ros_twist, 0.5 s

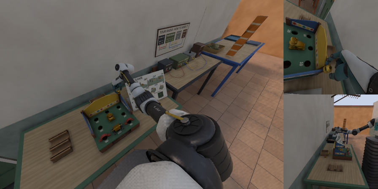R 609 -348 215, 0 -1 -100, 66 75 -1, 9, tips 0 30 125, 32 62 126, 7 45 69, -10 42 62, -22 41 56. Base. Head -46 46. Camera 50 -63 784, 48 -50 -72, -72 -70 0

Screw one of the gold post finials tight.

twist: {linear: {x: 0.000, y: 0.000, z: 0.000}, angular: {x: 0.00, y: 0.00, z: 0.00}}
gripper: {position: 0.000}
thumb: {thumb_x: 0.022, thumb_y: 0.015, thumb_z: 0.000}
index: {index_x: -0.016, index_y: -0.016, index_z: -0.004}
middle: {middle_x: 0.000, middle_y: 0.000, middle_z: 0.000}
ring: {ring_x: 0.000, ring_y: 0.000, ring_z: 0.000}
little: {little_x: 0.000, little_y: 0.000, little_z: 0.000}
cmd_vel: {linear: {x: 0.000, y: 0.000}, angular: {z: 0.000}}
head: {pan: 0.00, tilt: 0.00}
